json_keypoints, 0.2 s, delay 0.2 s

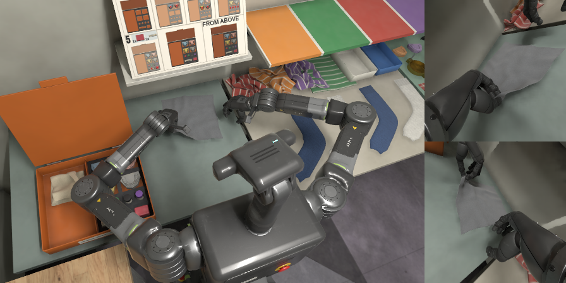R 522 -187 873, 4 3 -100, 82 57 5, 40, tips 15 19 124, 21 74 125, 4 75 125, -13 75 122, -28 77 109. L 560 67 849, 4 -2 -100, -84 53 -4, 1, tips 16 -39 123, 21 -55 125, 4 -56 125, -12 -51 122, -28 -52 109. Base. Camera -114 215 1901, 46 -23 -86, -34 -94 7
{"right": {"points": [517.4, -189.8, 992.6, 497.0, -203.7, 871.4, 546.7, -169.6, 874.1], "thumb": [15.1, 19.1, 124.2], "index": [20.9, 74.2, 125.3], "middle": [3.8, 74.7, 125.0], "ring": [-12.6, 75.0, 121.9], "little": [-27.7, 77.1, 109.3]}, "left": {"points": [555.9, 69.5, 968.4, 551.3, 72.4, 848.1, 569.1, 61.1, 849.0], "thumb": [16.4, -39.1, 123.2], "index": [21.4, -54.9, 125.1], "middle": [4.2, -55.6, 124.6], "ring": [-12.2, -50.7, 121.8], "little": [-27.8, -52.2, 109.3]}, "base": [0.0, 0.0, 0.000]}

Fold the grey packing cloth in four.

{"right": {"points": [512.0, -168.4, 982.8, 491.4, -182.4, 861.6, 541.4, -148.1, 864.3], "thumb": [15.3, 18.9, 124.2], "index": [20.9, 74.7, 125.3], "middle": [3.9, 74.8, 124.9], "ring": [-12.6, 75.1, 121.8], "little": [-27.6, 77.2, 109.3]}, "left": {"points": [556.2, 69.6, 968.4, 552.0, 72.1, 848.0, 568.9, 61.5, 848.9], "thumb": [16.4, -45.5, 121.1], "index": [20.6, -50.1, 123.7], "middle": [4.3, -53.5, 123.8], "ring": [-12.2, -51.5, 121.8], "little": [-27.6, -52.9, 109.3]}, "base": [0.1, 0.0, 0.000]}
